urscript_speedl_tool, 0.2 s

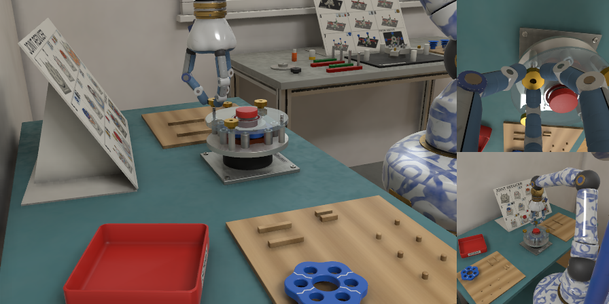R -35 233 904, 0 100 -1, 100 0 -10, 20, tips 0 -17 146, 15 8 146, -17 10 146. Base. Camera 361, -1 36 93, 100 3 0

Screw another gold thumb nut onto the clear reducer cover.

speedl(in_tool([0.003, -0.003, 0.038, 0.00, 0.00, 0.00]), a=5)
rq_move(247)
set_thumb([0.000, 0.000, 0.000])
set_index([0.000, 0.000, 0.000])
set_middle([0.000, 0.000, 0.000])
set_base([0.000, 0.000, 0.00])
